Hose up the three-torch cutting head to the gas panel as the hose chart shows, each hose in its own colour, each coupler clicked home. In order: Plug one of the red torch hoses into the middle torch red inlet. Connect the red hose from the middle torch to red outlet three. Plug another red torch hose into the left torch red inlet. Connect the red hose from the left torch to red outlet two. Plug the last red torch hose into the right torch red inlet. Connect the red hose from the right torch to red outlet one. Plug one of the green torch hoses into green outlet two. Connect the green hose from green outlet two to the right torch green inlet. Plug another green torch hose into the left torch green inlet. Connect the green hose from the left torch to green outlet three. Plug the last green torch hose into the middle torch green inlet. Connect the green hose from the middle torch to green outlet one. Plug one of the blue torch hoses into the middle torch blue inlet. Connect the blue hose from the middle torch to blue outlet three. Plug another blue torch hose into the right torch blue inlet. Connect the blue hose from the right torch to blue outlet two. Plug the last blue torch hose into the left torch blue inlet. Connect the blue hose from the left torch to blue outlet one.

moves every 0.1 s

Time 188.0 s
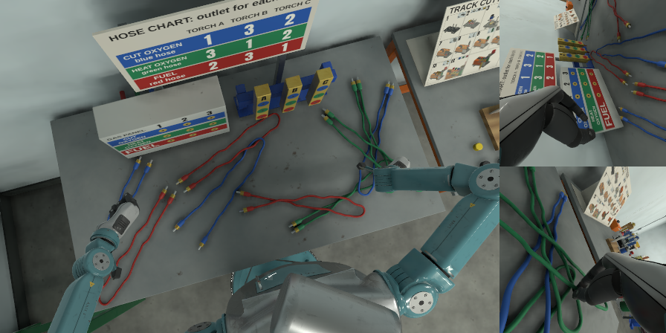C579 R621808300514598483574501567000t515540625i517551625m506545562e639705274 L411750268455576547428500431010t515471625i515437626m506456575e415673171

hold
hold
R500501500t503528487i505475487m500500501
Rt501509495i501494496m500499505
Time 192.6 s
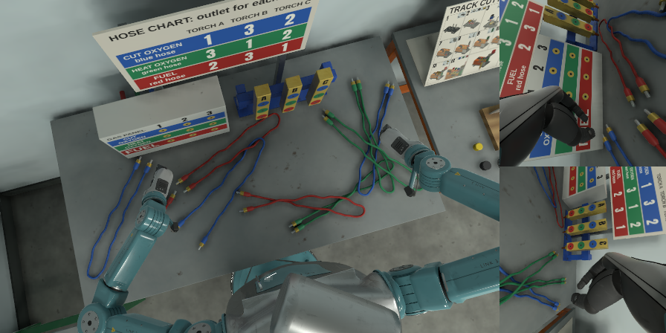C579 R603756320532581549417500555006t515532624i516561625m506544574e647673241 L428785293455585526458506410007t515469625i515437626m506456575e407749195

R496487506506469497500 L549515525489518494500
R498492504504476498500 L551507526490522495500
R499496503503485500500 L552501526491525495500
R499498501501493500500 L555499524493527495500
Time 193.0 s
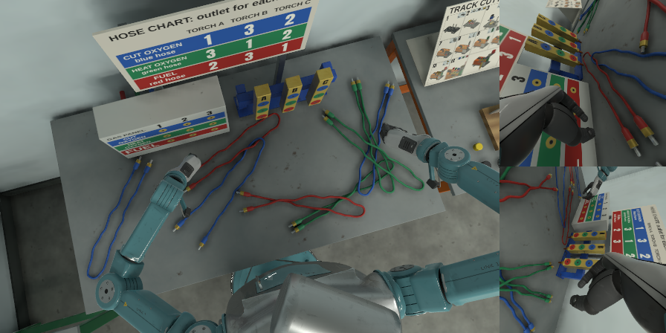C579 R601752323515577562403500523009t515529624i515563625m506544574e647671238 L450789304469592524432497427007t515469625i515437626m506456575e414754213

R500499500 L559499522495528495500
L560499521497530496500
L560498522498532497500
L559499521501533497500
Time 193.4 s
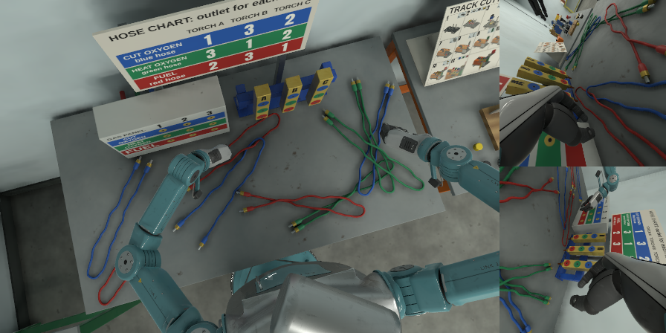C579 R601751323514577563402500521010t515529624i515563625m506544574e646671239 L476789313486595528407498462007t515469625i515437626m506456575e427754231

L557502519503534496500
L555507515505534496500
L553511512507534496500
L542518506508531496500e536498520
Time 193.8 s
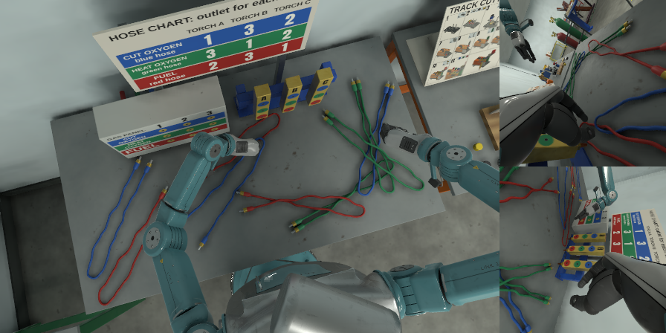C579 R601751323514577563402500521010t515529624i515563625m506544574e646671239 L500791320508593535401504511007t515469625i515437626m506456575e445753245

L528521502508526496500e527499512
L515518498506518497500
L508512497504512498500
L503506498
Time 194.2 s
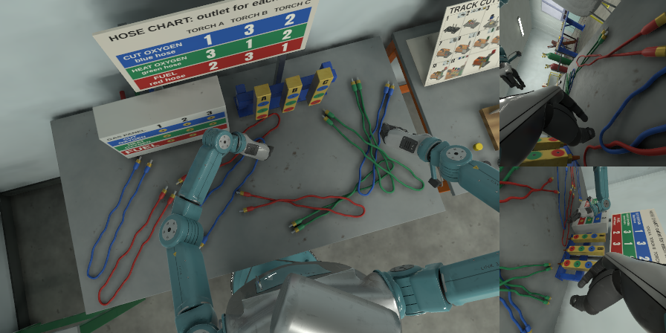C579 R601751323514577563402500521010t515529624i515563625m506544574e646671239 L509798320522590539408506538007t515469625i515437626m506456575e453753248

L501502499501502500500
L500500500
hold
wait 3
L499500500
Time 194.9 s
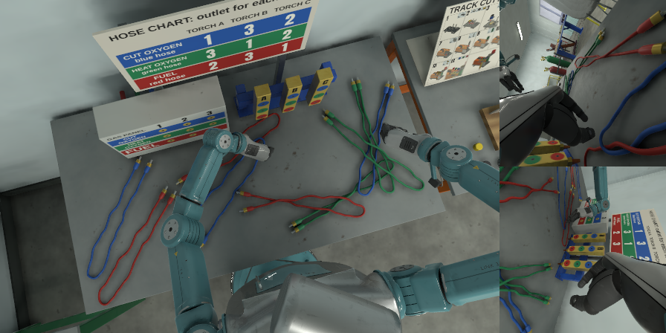C579 R601751323514577563402500521010t515529624i515563625m506544574e646671239 L510799320524589539409506541007t515469625i515437626m506456575e454753249

hold
hold
hold
L500506503t500499500i500501500
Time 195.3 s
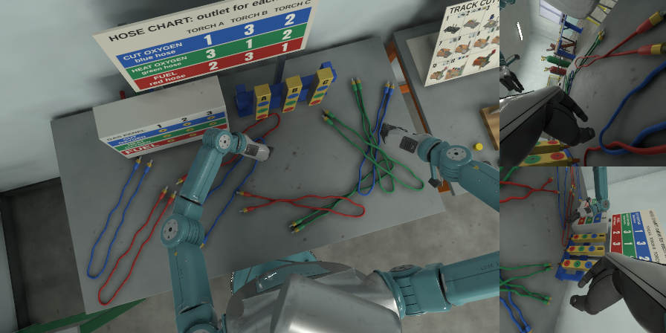C579 R601751323514577563402500521010t515529624i515563625m506544574e646671239 L510799320523589539409506541007t515469625i515437626m506456575e454753248

L500513505
L502521506
L504527506
L503524504
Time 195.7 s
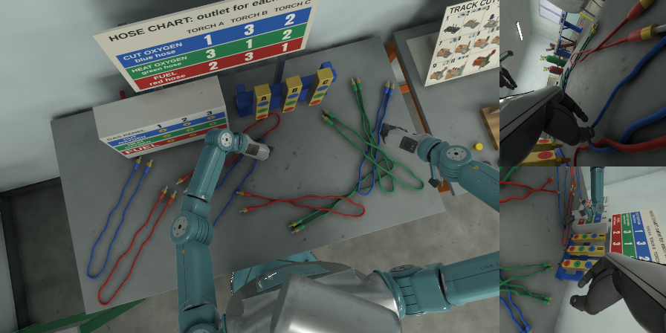C579 R601751323514577563402500521010t515529624i515563625m506544574e646671239 L511808323524589539409506541006t515468625i515438626m506456575e460754250

L500516501
L499507500
hold
hold
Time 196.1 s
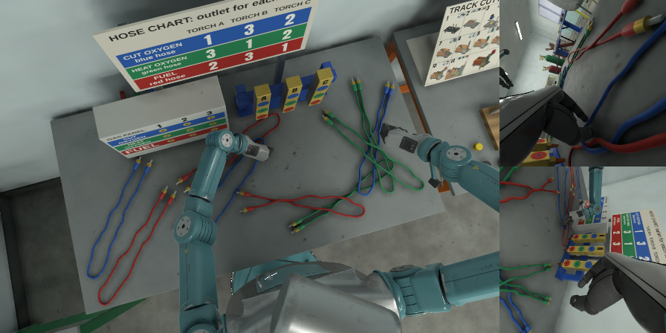C579 R601751323514577563402500521010t515529624i515563625m506544574e646671239 L511811323524589539409506541006t515468624i515438626m506456575e462754250

Lt501497500i501504500
L500501500t501495500i501506500
Li501506500
Lt501494500i501506500
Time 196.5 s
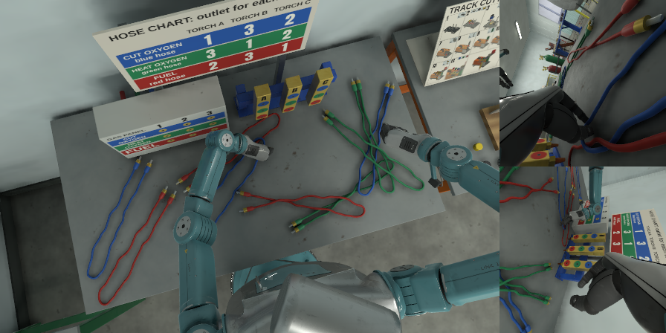C579 R601751323514577563402500521010t515529624i515563625m506544574e646671239 L510811323523589539409506541000t514464625i516444626m506456575e462754250

Lt501495500i501506500
Lt501494500i501507499
Lt501492500i501508498
Lt501490497i501509497
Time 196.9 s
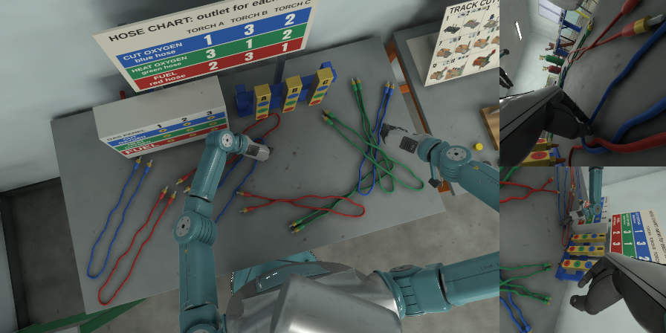C579 R601751323514577563402500521010t515529624i515563625m506544574e646671239 L511811323523589539409506541000t514463626i517445627m506456575e462754250

Lt502479492i503522492m500500497
Lt504468485i506533484
Lt505465483i507535481m500500497
Li506532482m500500497
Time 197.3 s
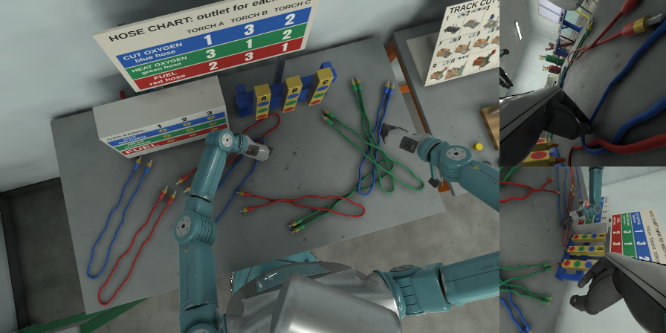C579 R601751323514577563402500521010t515529624i515563625m506544574e646671239 L510811323523589539409506541000t514461625i517449626m506456572e462754250

Lm500500497
L500500500m500500497
L500495500501498500500m500500497
L499488500502497500500m500500497
L497475497502497499500t504473488i505526487m500500497
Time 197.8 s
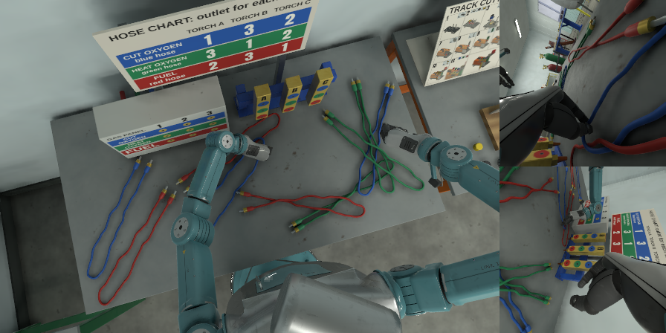C579 R601751323514577563402500521010t515529624i515563625m506544574e646671239 L510809323522588541408505539000t514461625i517449626m506456567e459755249

L495464495503496499500t502480493i503519492m500500497
L492455492504495499500t502483494i503517493m500500497e465495490
L489450490504495499500t502480492i503520491e464491490
L488447487504494499500t503476490i504523489m500499498
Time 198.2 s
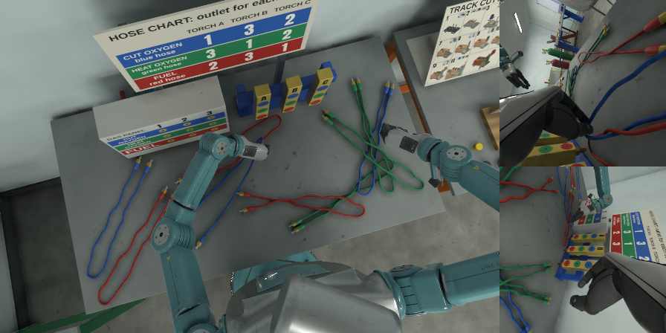C579 R601751323514577563402500521010t515529624i515563625m506544574e646671239 L507791320520586547406504533000t514461625i517448626m506456564e446754245

L488447485505494499500t503473488i504526487
L487447485506493499500t504471487i505529486
L486448485506493499500t505468485i507531483
L485450485506492499500t505467484i507533482
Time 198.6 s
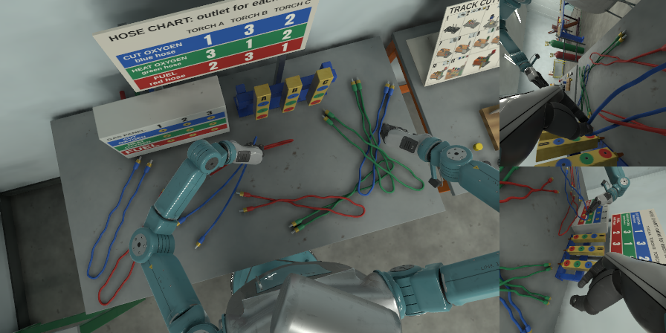C579 R601751323514577563402500521010t515529624i515563625m506544574e646671239 L501769314516582556403502523000t514461625i517449626m506455563e433749240

L485451486507492499500
L485451485507492500500i507532482
L485450484506492500500
L485449485506491500500
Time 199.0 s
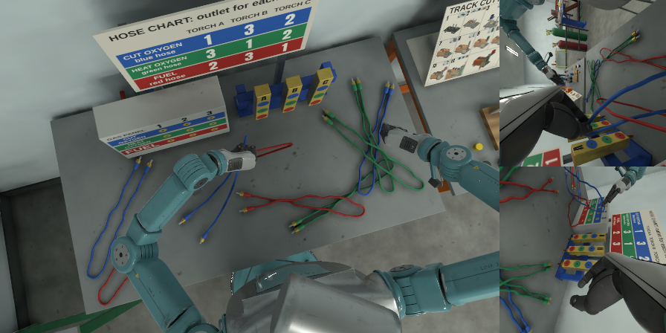C579 R601751323514577563402500521010t515529624i515563625m506544574e646671239 L495750308509576564401501513000t514461625i517449626m506455563e424742236

L484451487505491500500
L484452487504491500500
L483452486503491500500e488471496
L483451485503490500500
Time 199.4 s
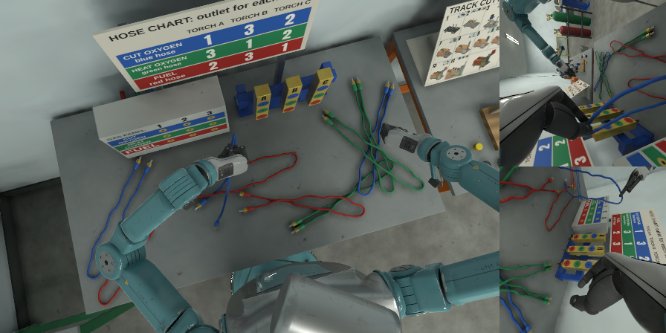C579 R601751323514577563402500521010t515529624i515563625m506544574e646671239 L488729303500571570400501500000t514461625i517449626m506455563e419732234

L484451486503490501500
L484450486503490501500
L484449486503489500500
L484450487503488500500
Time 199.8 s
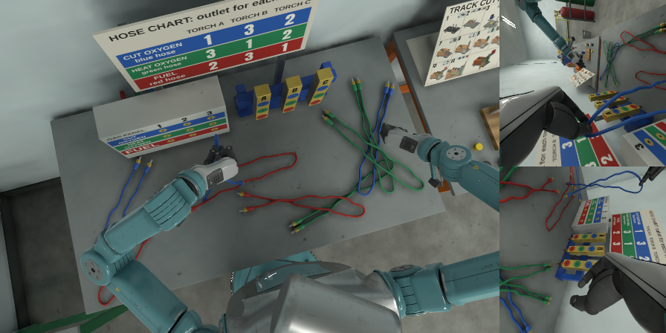C579 R601751323514577563402500521010t515529624i515563625m506544574e646671239 L480705296488567573401500483000t514461625i517449626m506455563e416718233

L484452489502488501500
L486458491502489501500
L489466493502489501500
L492477495501488501500
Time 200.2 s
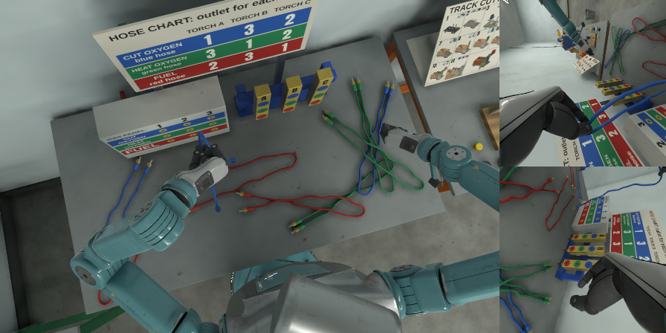C579 R601751323514577563402500521010t515529624i515563625m506544574e646671239 L473688292475565572406500467000t514461625i517449625m506455563e417706233

L496486497501488500500
L499493499
L500498500500498500500
hold
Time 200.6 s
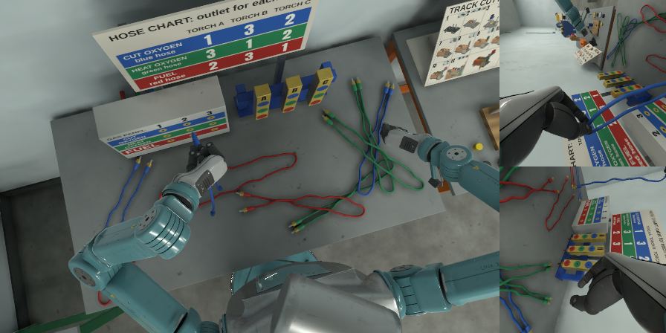C579 R601751323514577563402500521010t515529624i515563625m506544574e646671239 L472684291467565569410501457000t514461625i517449625m506455563e419701233

hold
hold
hold
hold
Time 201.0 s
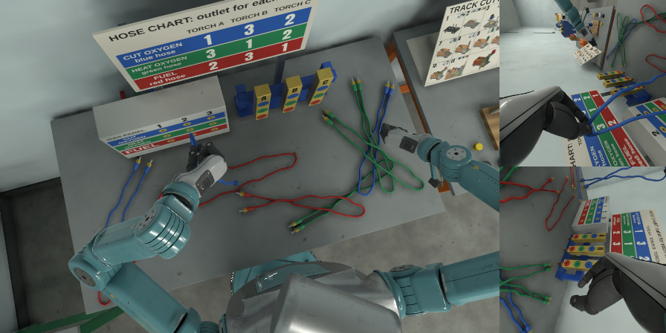C579 R601751323514577563402500521010t515529624i515563625m506544574e646671239 L472684291467564569410500457000t514461625i517449625m506455563e419701233

hold
hold
hold
hold
